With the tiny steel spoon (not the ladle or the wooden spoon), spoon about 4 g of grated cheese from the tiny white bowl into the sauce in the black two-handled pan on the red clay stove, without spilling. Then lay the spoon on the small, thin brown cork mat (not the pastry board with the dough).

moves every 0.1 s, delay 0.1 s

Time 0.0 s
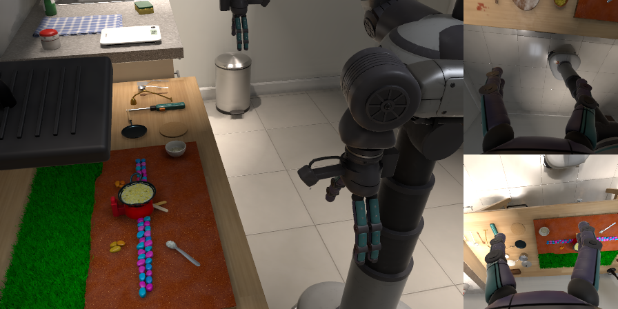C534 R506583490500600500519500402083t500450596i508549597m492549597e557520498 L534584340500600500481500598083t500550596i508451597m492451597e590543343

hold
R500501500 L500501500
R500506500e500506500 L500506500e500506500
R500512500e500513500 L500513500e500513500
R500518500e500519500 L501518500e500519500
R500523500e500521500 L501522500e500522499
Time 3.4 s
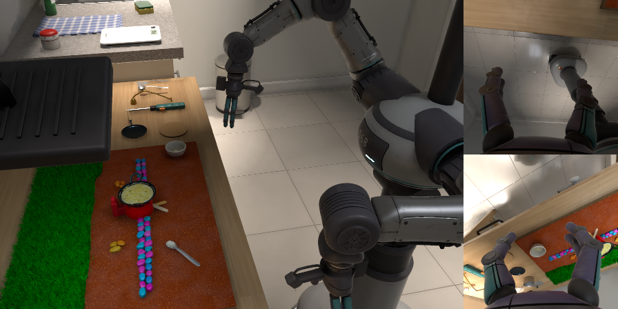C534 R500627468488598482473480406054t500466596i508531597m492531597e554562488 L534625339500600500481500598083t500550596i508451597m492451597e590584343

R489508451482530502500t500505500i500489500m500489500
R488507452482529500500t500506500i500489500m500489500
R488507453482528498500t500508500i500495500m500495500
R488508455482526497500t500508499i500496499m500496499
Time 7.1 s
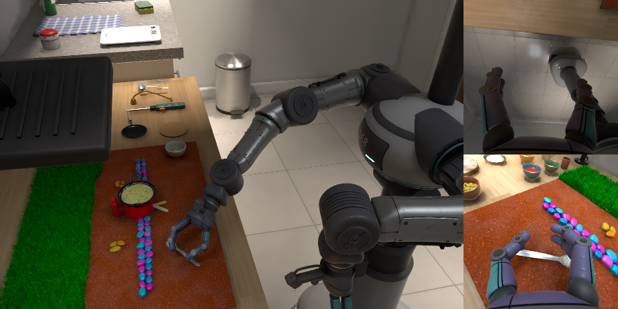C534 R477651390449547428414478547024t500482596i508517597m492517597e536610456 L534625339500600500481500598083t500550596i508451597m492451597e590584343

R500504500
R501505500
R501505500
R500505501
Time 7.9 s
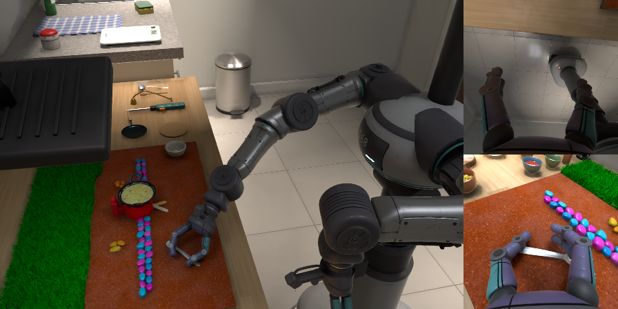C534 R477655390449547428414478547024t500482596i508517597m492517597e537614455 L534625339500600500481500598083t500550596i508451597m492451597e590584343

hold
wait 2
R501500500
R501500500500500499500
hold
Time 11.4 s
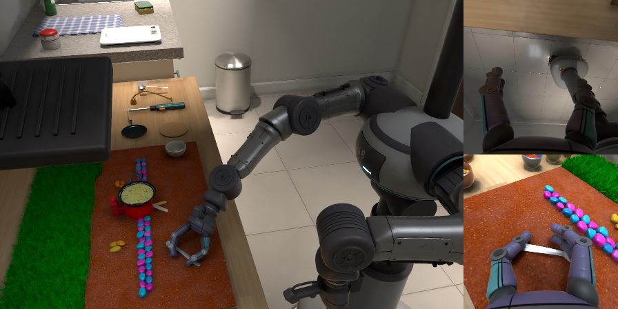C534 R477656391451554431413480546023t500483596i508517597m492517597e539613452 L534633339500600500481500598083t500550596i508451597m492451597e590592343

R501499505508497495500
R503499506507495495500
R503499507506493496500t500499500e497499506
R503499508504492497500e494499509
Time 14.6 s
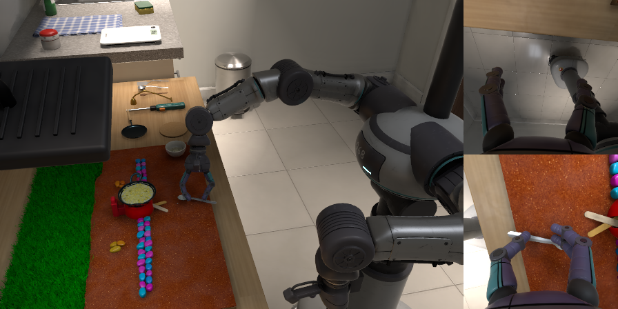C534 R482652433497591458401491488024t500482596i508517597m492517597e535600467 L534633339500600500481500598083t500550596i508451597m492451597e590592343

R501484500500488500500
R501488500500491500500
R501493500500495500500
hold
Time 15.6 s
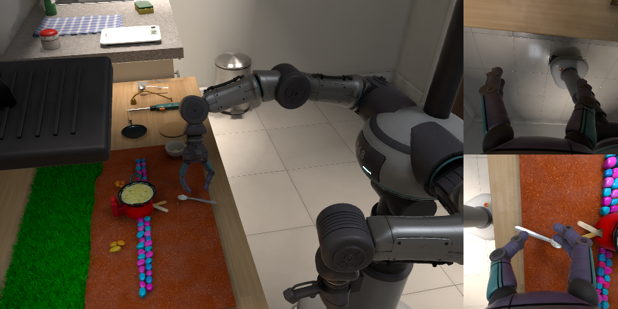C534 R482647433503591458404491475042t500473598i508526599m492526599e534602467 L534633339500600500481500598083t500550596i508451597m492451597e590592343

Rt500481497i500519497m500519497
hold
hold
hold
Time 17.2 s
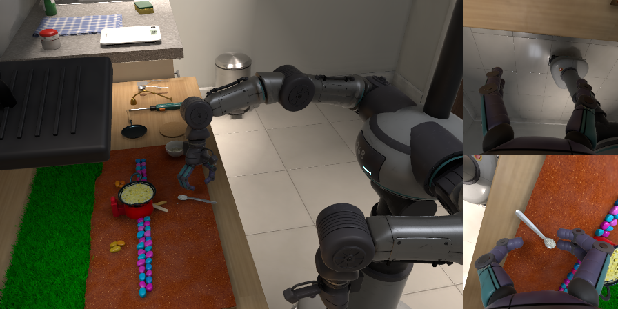C534 R483648433499597475430482431031t500477584i508519585m492519585e535602464 L534633339500600500481500598083t500550596i508451597m492451597e590592343

R501502501506485504500t500508500i500495500m500495500
R501503501506484504500t500501498i500496498m500496498
R501503501506484504500t500496500i500499500m500499500
R502502501506484504500t500498500i500499500m500499500
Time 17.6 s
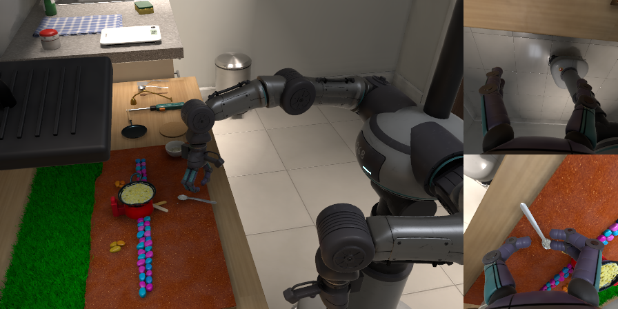C534 R483650434498599483449485415019t500483583i508513584m492513584e536604462 L534633339500600500481500598083t500550596i508451597m492451597e590592343

R502503501506484504500t500504501i500500501m500500501
R501503500506485503500t500508497i500495498m500495498
R501503500506486502500t500503500i500500501m500500501
R501502500506487502500t500501500i500501500
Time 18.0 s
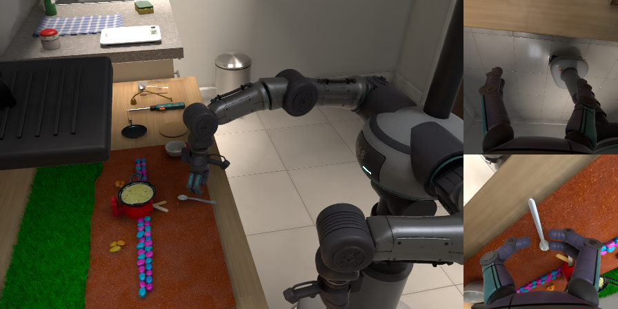C534 R484651434496600492471491405014t500486583i508511584m492511584e536604460 L534633339500600500481500598083t500550596i508451597m492451597e590592343

R501502501504490502500i500502501m500502501
R500501501503493501500
R500500500502496500500
hold
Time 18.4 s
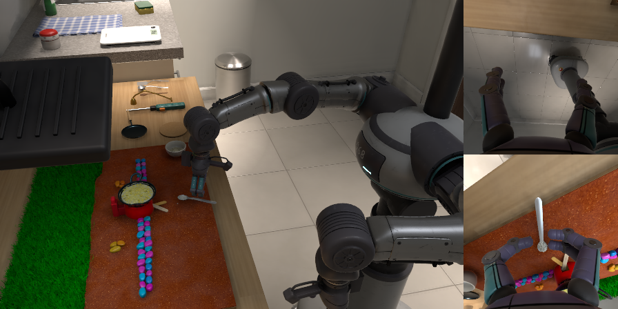C534 R484652434495600497485496401016t500486584i508513585m492513585e536605459 L534633339500600500481500598083t500550596i508451597m492451597e590592343

hold
R501503500
R501508500500501499500
R501511500
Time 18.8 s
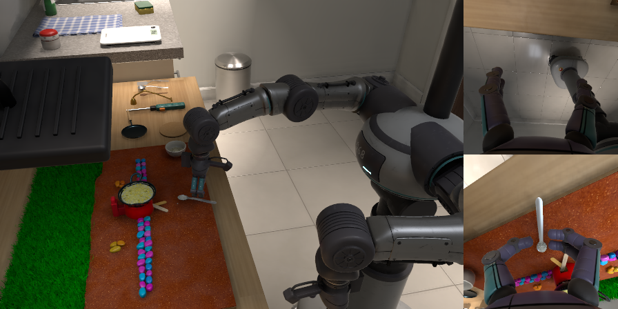C534 R484653434495600498485497401016t500486584i508513585m492513585e536606459 L534633339500600500481500598083t500550596i508451597m492451597e590592343

R501512501501501499500
R501509501501501499500
R500506500
R500503500
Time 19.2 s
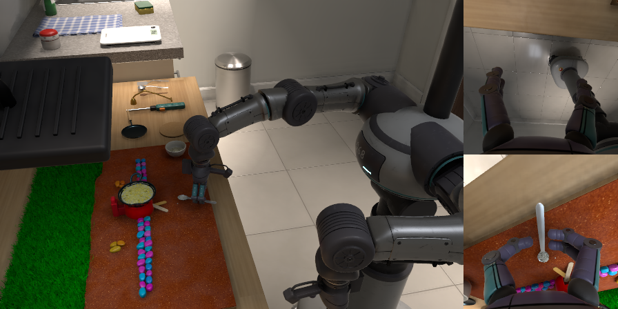C534 R484657434497600498483498401016t500486584i508513585m492513585e536609459 L534633339500600500481500598083t500550596i508451597m492451597e590592343

hold
hold
hold
R500502500
R500504500
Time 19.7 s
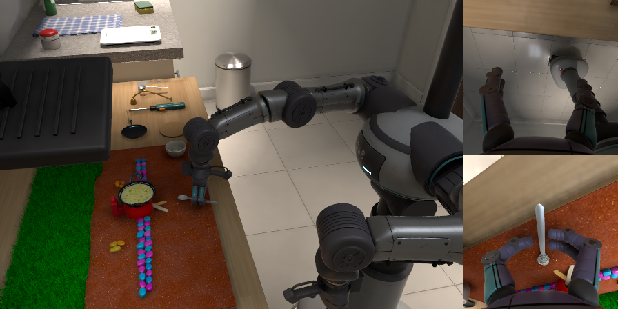C534 R484658434497600498483498401016t500486584i508513585m492513585e536609459 L534633339500600500481500598083t500550596i508451597m492451597e590592343

R500504500
R500504500
R501505500500500499500
R501505500
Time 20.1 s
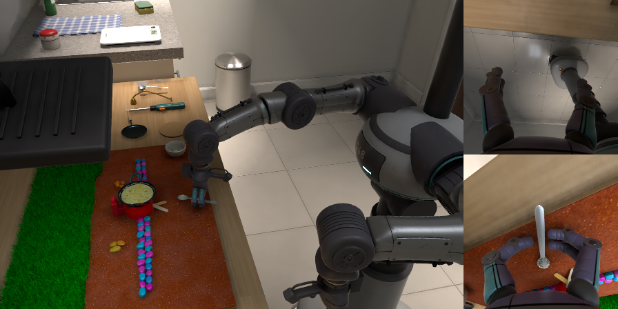C534 R484660434497600498483498401016t500486583i508513584m492513585e536611459 L534633339500600500481500598083t500550596i508451597m492451597e590592343

R500500500500500500500
Rt500500501
Rt500500501
hold
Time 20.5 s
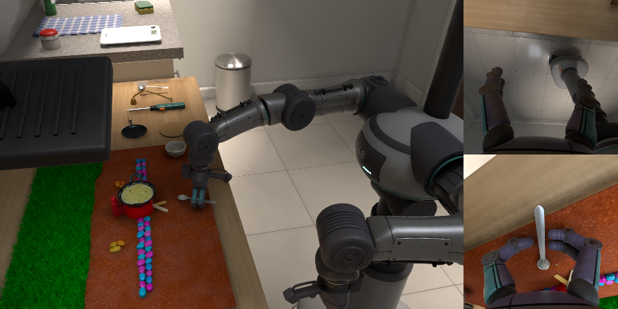C534 R484660434497600498483498401016t500486584i508513585m492513585e536611459 L534633339500600500481500598083t500550596i508451597m492451597e590592343

Rt500500501i500501501
hold
Rt500501501i500499501m500499500
Rt500504500i500495500m500495500
hold
Rt500504500i500495500m500495500
Rt500503500i500495500m500495500
Rt500503500i500495500m500495500
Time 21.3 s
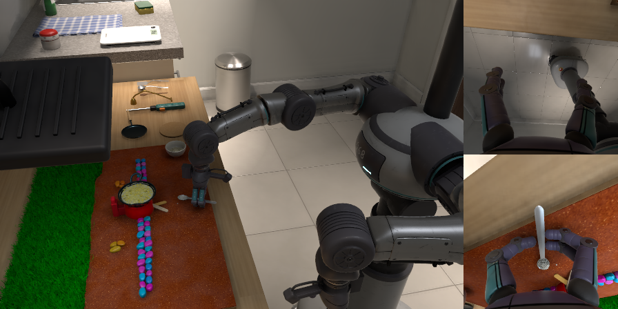C534 R484660434497600498483498401008t500490584i508509585m492508585e536611458 L534633339500600500481500598083t500550596i508451597m492451597e590592343

Rt500503500i500495500m500495500
Rt500499500i500497500m500500499
Rt500501499i500499499m500498499
Rt500503498i500497498m500497498
Ri500498498
Rt500504498i500497498
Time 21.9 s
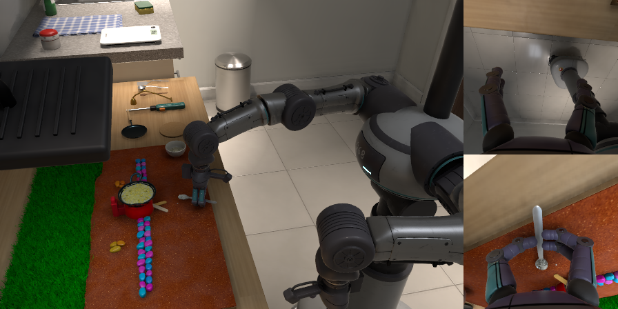C534 R484660434497600498483498401003t500492583i508506584m492505585e536611458 L534633339500600500481500598083t500550596i508451597m492451597e590592343

Ri500497499
hold
Rt500503499m500496498
hold
Rt500502500m500497499
R500499501
R500496501t500501500i500498499m500498499
R500493500501500501500
R501490500
R501488500501500502500t500502499
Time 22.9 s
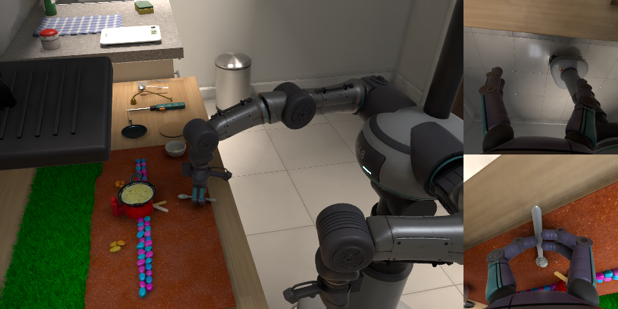C534 R484658434496600499483499401003t500491584i508506584m492505584e536609458 L534633339500600500481500598083t500550596i508451597m492451597e590592343

R500489500501500502500i500499500
R500492500502500502500
R500495500
hold
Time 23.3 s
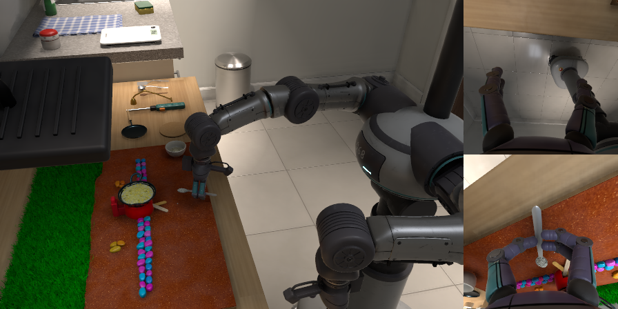C534 R484654434493600501484500401003t500491584i508506585m492505584e537606458 L534633339500600500481500598083t500550596i508451597m492451597e590592343

Rm500499500
hold
hold
hold
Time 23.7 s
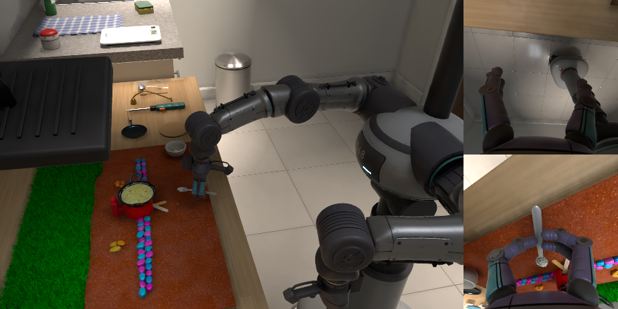C534 R484653434493600502484500401003t500491584i508506585m492505585e537606458 L534633339500600500481500598083t500550596i508451597m492451597e590592343

hold
hold
hold
hold
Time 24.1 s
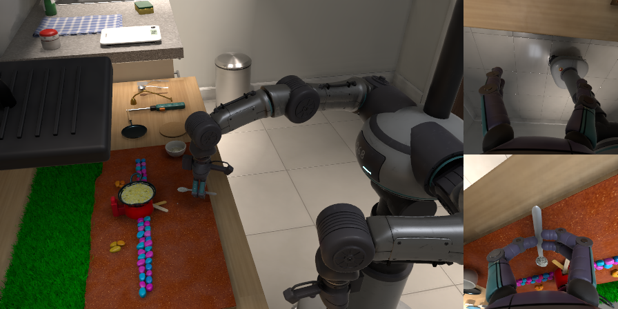C534 R484653434494600502484500401003t500491584i508506585m492505585e537606458 L534633339500600500481500598083t500550596i508451597m492451597e590592343

R500499505502497500500
R499498510504493501500
R498495518507487501500
R497493526508482501500
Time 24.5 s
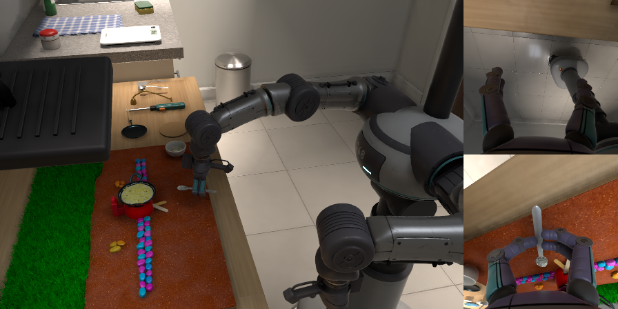C534 R484653437493600505491504401003t500491584i508506585m492505585e537603459 L534633339500600500481500598083t500550596i508451597m492451597e590592343

R495492534507476501500
R494492541505471501500
R492492546502467500500
R490493548501465500500
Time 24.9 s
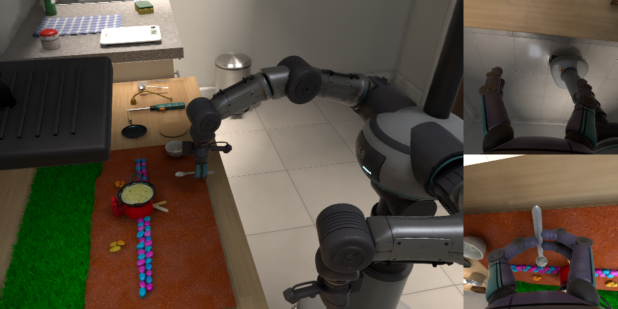C534 R482650453488599510528513405003t500492584i508506585m492505585e538592468 L534633339500600500481500598083t500550596i508451597m492451597e590592343

R488495548500464500500
R487497548500464500500
R486499547501466500500
R485500543503469501500
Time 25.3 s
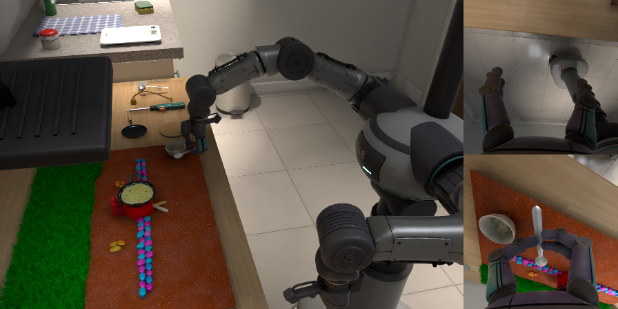C534 R476648474485599503572513432002t500492584i508506585m492505585e535592484 L534633339500600500481500598083t500550596i508451597m492451597e590592343

R486499537506472500500
R488498531509476499500
R490497524511481499500
R492496518512486500500
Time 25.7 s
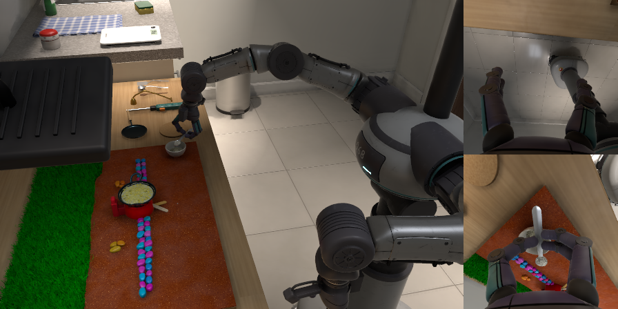C534 R471647489484598506593517466002t500492584i508506585m492505585e533599489 L534633339500600500481500598083t500550596i508451597m492451597e590592343

R495496512511490500500
R497497507508494499500
R498498503504497500500
R500499501501499500500
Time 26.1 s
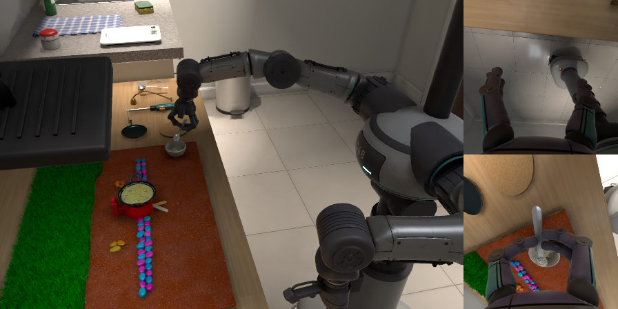C534 R469646494483597518596520481002t500492584i508506585m492505585e532602488 L534633339500600500481500598083t500550596i508451597m492451597e590592343

hold
hold
hold
hold
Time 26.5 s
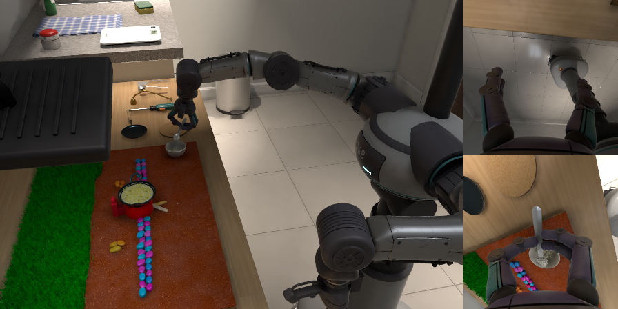C534 R469646494483597518596520482002t500492584i508506585m492505585e532602488 L534633339500600500481500598083t500550596i508451597m492451597e590592343

R500499500504499500500
R499497500508499501500
R499496500513499501500
R500496499516498501500
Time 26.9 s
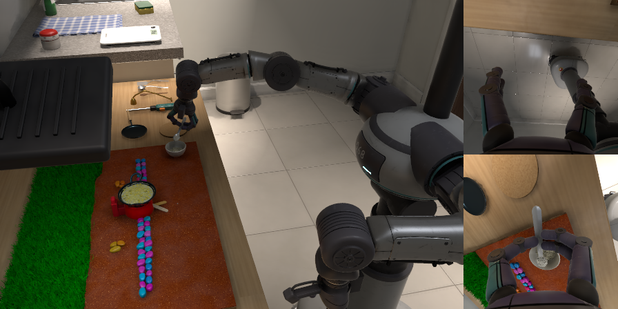C534 R468645494482595525596522484002t500492584i508506585m492505585e532602485 L534633339500600500481500598083t500550596i508451597m492451597e590592343

R500496498518498501500
R499495498519498501500
R500495499520498501500
R500495499520498500500
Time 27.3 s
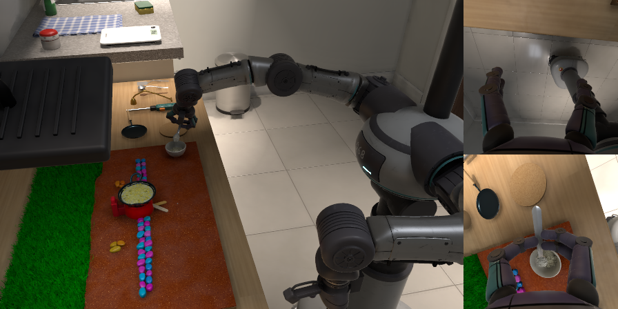C534 R468643494480584550596526494002t500492584i508506585m492505585e532602478 L534633339500600500481500598083t500550596i508451597m492451597e590592343

R500495499519498500500
R500496499518498500500
R500496499514499500500t500502499i500498499
R500497499510500500500
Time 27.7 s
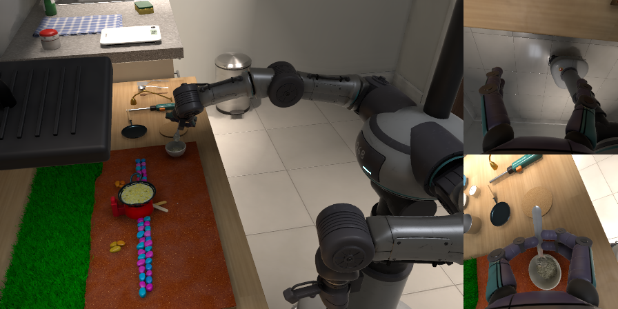C534 R468641494479568570596526504002t500492584i508506585m492505585e532606472 L534633339500600500481500598083t500550596i508451597m492451597e590592343

R500499499506500500500
Rm500498499
hold
hold
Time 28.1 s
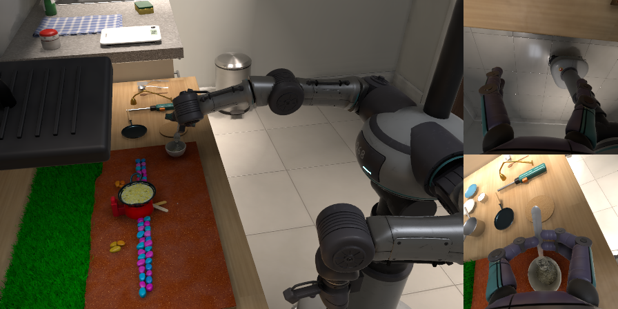C534 R468641493479563575596526506002t500492584i508505585m492505585e532608471 L534633339500600500481500598083t500550596i508451597m492451597e590592343

hold
hold
hold
hold
